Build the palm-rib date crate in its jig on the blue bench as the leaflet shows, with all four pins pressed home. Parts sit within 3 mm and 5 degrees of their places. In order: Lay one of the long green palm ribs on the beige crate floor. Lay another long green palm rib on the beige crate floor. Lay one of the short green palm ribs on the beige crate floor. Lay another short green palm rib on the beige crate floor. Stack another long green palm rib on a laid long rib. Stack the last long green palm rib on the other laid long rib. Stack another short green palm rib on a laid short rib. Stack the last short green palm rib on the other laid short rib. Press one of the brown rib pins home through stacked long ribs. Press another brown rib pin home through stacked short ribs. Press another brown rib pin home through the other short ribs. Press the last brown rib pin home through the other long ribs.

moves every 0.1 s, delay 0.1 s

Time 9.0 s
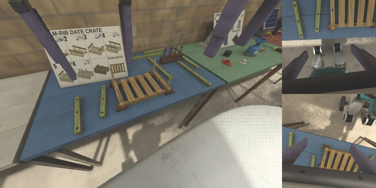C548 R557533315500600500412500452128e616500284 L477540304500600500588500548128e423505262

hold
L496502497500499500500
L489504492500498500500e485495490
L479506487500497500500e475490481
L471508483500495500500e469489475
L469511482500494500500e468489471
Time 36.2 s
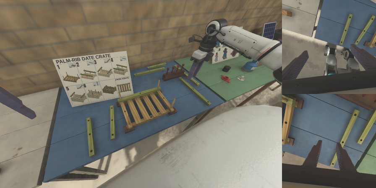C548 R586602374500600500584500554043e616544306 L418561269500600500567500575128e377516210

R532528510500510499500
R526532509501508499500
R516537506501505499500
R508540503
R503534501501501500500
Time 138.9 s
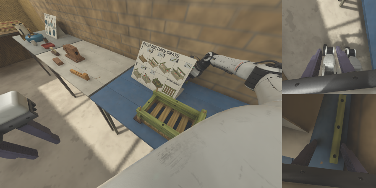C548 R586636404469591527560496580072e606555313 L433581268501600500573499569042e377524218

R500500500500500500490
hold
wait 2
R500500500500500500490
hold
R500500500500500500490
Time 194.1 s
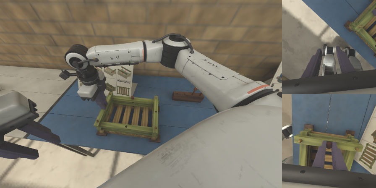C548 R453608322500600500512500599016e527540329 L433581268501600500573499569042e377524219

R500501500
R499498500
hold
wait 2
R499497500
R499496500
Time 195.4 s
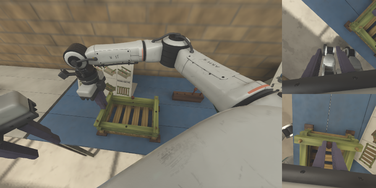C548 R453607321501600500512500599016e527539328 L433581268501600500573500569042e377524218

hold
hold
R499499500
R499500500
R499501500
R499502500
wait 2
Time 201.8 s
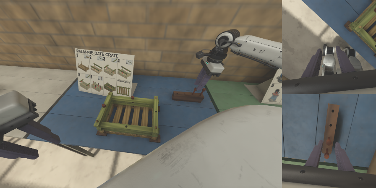C548 R588607356500600500512500599036e625540291 L433581268501600500573499569042e377524219

R499513499
R499511500
R499508500
R500504500
R500501500
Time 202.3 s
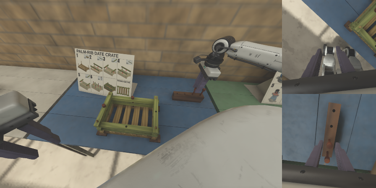C548 R588613356500600500512500599036e625540291 L433581268501600500573499569042e377524219

hold
R500500500500500500464
hold
hold
hold
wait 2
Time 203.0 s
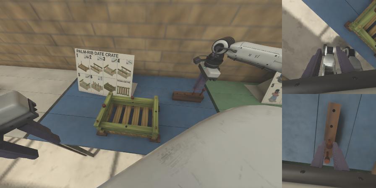C548 R588613356500600500512500599017e625541291 L433581268501600500573499569042e377524219

hold
hold
R500490500
R500480500
R500469500
R500462500
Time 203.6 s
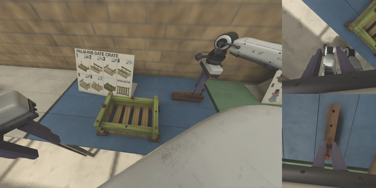C548 R588607356500600500512500599016e625540291 L433581268501600500573499569042e377524219

R496460497
R490461494
R482465490
R475469486
R471475483
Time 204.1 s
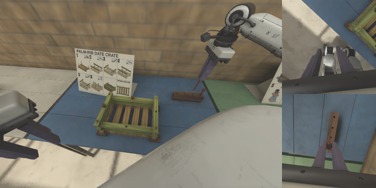C548 R580584352500600501512499599016e624539294 L433581268501600500573500569042e377524219

R469481480
R466488478
R464493477
R463496477e489496514
R463498477e489493515 Le500499499
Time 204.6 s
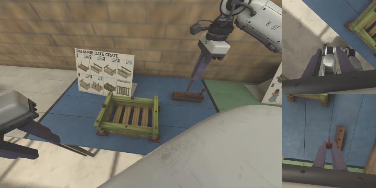C548 R561578340501600501512499599016e619539301 L433582268501600500573500569042e377524219

R463500477
R463500477
R463501477
R464500476
R464500476
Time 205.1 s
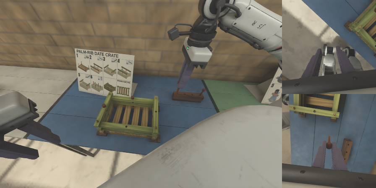C548 R541578326501600501512499599016e610535312 L433582268501600500573500569042e377524218

R464500476
R465502477e472489520
R467504479
R473505483
R481506488
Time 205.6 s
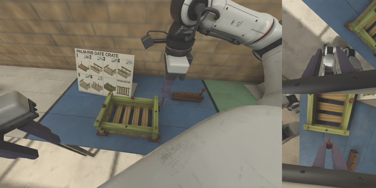C548 R523579315501600501512499599016e595530323 L433581268501600500573500569042e377524219

R491504494
hold
R500500500
hold
hold
hold
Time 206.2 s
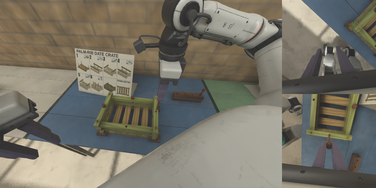C548 R520580313500600500512500599016e593530324 L433581268501600500573499569042e377524218

R499501501
R498502502
R498504502
R499505501
R500506500
R501506500
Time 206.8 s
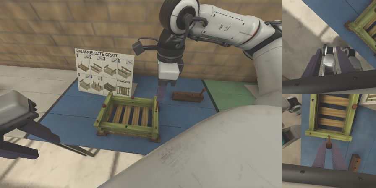C548 R520582314500600500512500599016e592531324 L433581268501600500573499569042e377524218

R500506500
R500505500
R500505500
R501506500
R501506500
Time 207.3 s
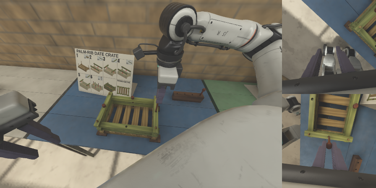C548 R520586314500600500512500599016e593533324 L433581268501600500573499569042e377524218

R500506500
R499506500
R499505500
R500505500
R500506500
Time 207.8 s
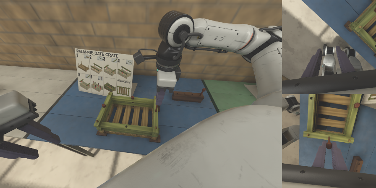C548 R520589314500600500512500599016e593534324 L433581268501600500573499569042e377524218

R500506501
R500505501
R500505500
R500506500
R500506500
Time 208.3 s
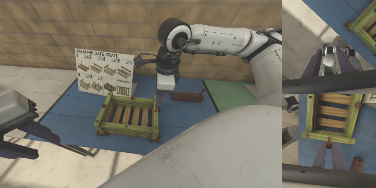C548 R520592314500600500512500599016e594535324 L433581268501600500573499569042e377524218

R500506500
R500506500
R501505500
R501505501
R500506501
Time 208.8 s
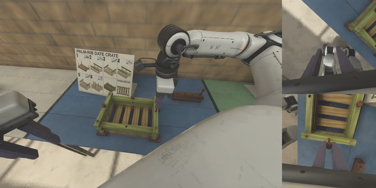C548 R520595314500600500512500599016e594536324 L433581268501600500573499569042e377524219

R500507501
R500507501
R501505501
R500499500
hold
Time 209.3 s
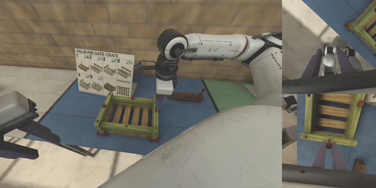C548 R520597314500600500512500599016e594537324 L433581268501600500573499569042e377524218

hold
hold
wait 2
R500500501
R500502501
R500504501
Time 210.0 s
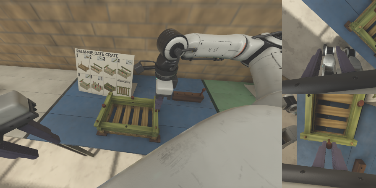C548 R520597314500600500512500599016e594537324 L433581268501600500573499569042e377524219

R500506501
R500508501
R500510501
R500509501
R501509500
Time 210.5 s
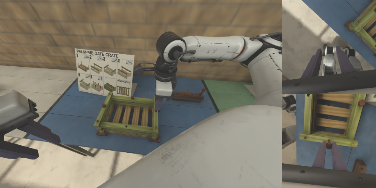C548 R520599314500600500512500599016e594538324 L433582268501600500573499569042e377524219

R501509500
R501509501
R500509501
R500510501
R500510500
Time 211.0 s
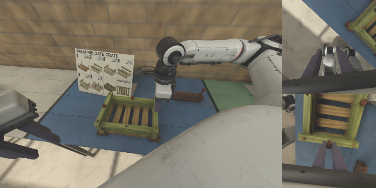C548 R520602314500600500512500599016e594540324 L433581268501600500573499569042e377524219

R500510500
R500510500
R500509500
R500509500
R500509501
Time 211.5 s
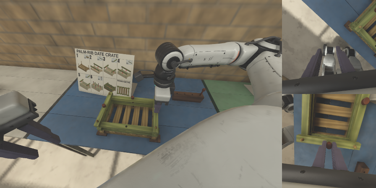C548 R520605314500600500512500599016e594541324 L433581268501600500573499569042e377524219

R500509501
R500509501
R501509500
R501509500
R500509501
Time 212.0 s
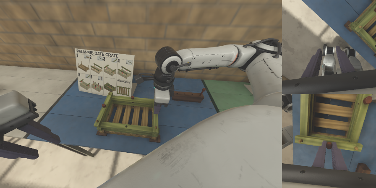C548 R520608314500600500512500599016e594542324 L433581268501600500573499569042e377524219

R500510501
R500510501
R500512501
R500514501
hold
R500501501
hold
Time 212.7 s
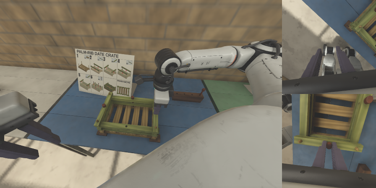C548 R520608315500600500512500599016e594543324 L433582268501600500573499569042e377524219

hold
hold
hold
hold
R499500500
R499499501
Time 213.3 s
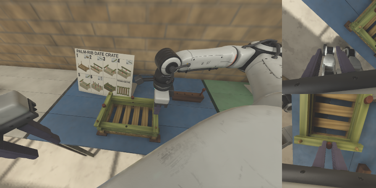C548 R520608314500600500512500599016e594542324 L433581268501600500573499569042e377524219

R499498501
hold
hold
R500500500500500500500
hold
hold
hold
R500500500500500500520
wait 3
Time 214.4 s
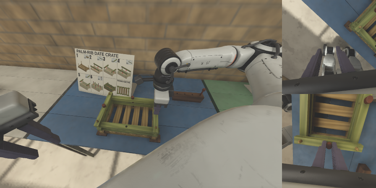C548 R520608314501600500512500599036e594542324 L433581268501600500573499569042e377524218

hold
hold
R500491501
R502482502
R510477506
R519478511
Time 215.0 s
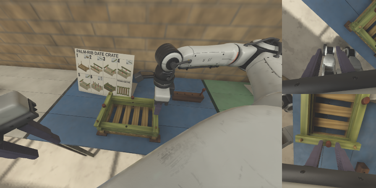C548 R521603315500600500512500599036e596540323 L433581268501600500573499569042e377524218

R528485514
R535493516500500500500
R537499517
R538501517
R537500518
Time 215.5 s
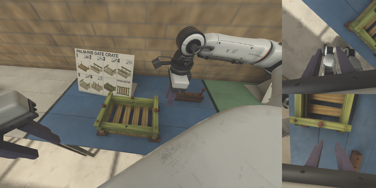C548 R538597323500600500512500599036e613540309 L433581268501600500573499569042e377524218

R536500519
R536501519
R536502518
R536502518
R535502518
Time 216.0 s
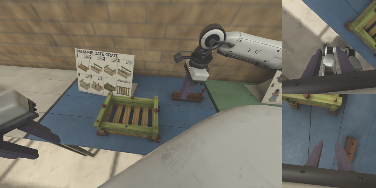C548 R556598332500600500512500599036e622540297 L433581268501600500573499569042e377524218

R536502518
R536502519
R536502519e507502488
R536502519e506502490
R535502519e504501492
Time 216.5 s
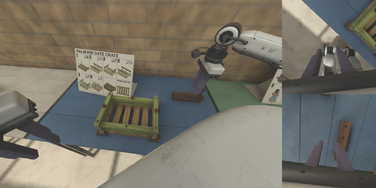C548 R578599344500600500512500599036e627540287 L433581268501600500573499569042e377523218

R535503518e503500494
R534508517e502500496
R532513516e502500497
R525515512e501501498
R517513509
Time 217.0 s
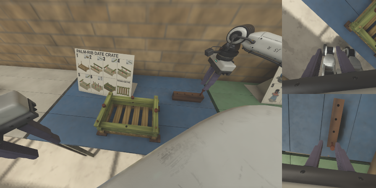C548 R597603353500600500512500599036e628540285 L433581268501600500573499569042e377524218

R508508504
hold
R500500500
hold
hold
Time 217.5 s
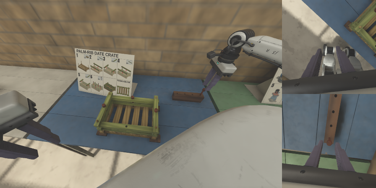C548 R600606355500600500512500599036e628540285 L433581268501600500573499569042e377523218

R500503500
R500507500
R500511501
R501513501
R501511501
R500508500
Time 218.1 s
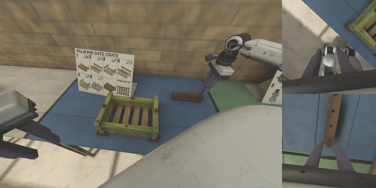C548 R600611355500600500512500599036e628540286 L433581268501600500573499569042e377523218

hold
R500501500
hold
R500500500501500500464
hold
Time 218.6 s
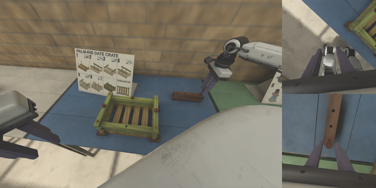C548 R600612355500600501512499599036e628540285 L433581268501600500573499569042e377523218

hold
hold
hold
hold
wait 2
R500491500
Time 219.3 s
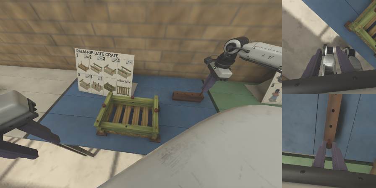C548 R600612355500600501512499599016e628540285 L433581268501600500573499569042e377523218

R501479501499500500500
R501467500
R499460499
R494458496499500500500
R488459494
